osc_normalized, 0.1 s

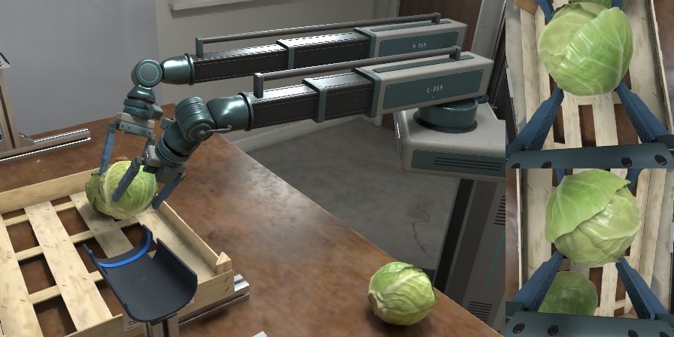R 778 441 167, 11 55 -83, 69 55 46, 80. L 706 529 168, 57 -1 -82, -69 -56 -47, 80. Camera 310 1359 752, 15 -85 -50, -98 -18 1

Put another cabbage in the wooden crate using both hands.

[0.002, 0.001, -0.064, 0.002, 0.002, 0.004, -1.00, -0.001, 0.000, -0.065, 0.000, 0.000, 0.000, -1.00]
